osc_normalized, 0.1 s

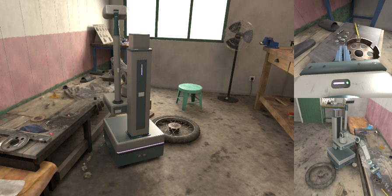R 945 -73 101, 92 -7 -39, -7 -100 1, 4. Base. Camera -1602 586 750, 85 -39 -35, -40 -91 3

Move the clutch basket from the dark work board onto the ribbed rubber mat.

[-0.077, 0.117, 0.023, -0.002, 0.006, 0.060, 0.99, 0.000, 0.000, 0.000]
